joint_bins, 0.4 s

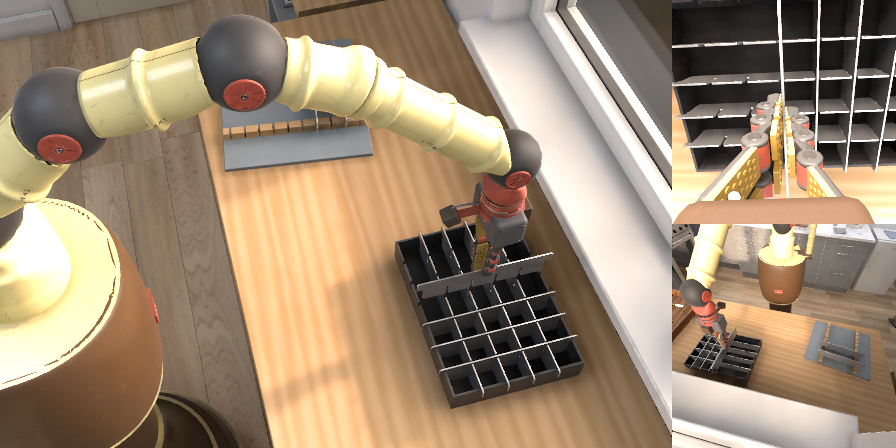R joints 15 47 18 63 0 52 -8, 748 -191 128, 0 1 -100, -12 -99 -1, 1. Torso joints 355. Base. Camera 274 -799 1284, 19 55 -81, 93 -37 -3

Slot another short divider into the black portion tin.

128 129 128 127 128 128 128 0 128 128 128 128
